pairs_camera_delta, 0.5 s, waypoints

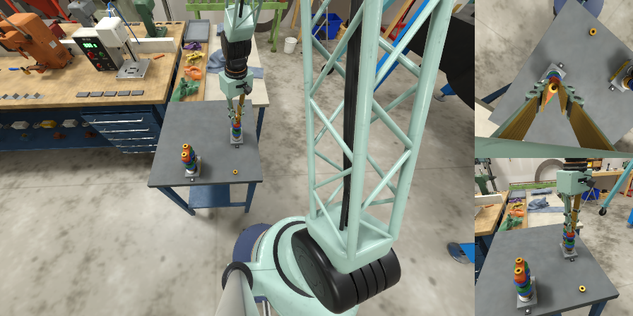R -4 -210 823, 0 52 86, -85 45 -27, 24. Camera 793, 0 -51 -86

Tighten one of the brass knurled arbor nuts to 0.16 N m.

position x=-1 y=-1 z=-1 rotation rx=+0.1 ry=-5.4 rz=-8.1 grip=+15
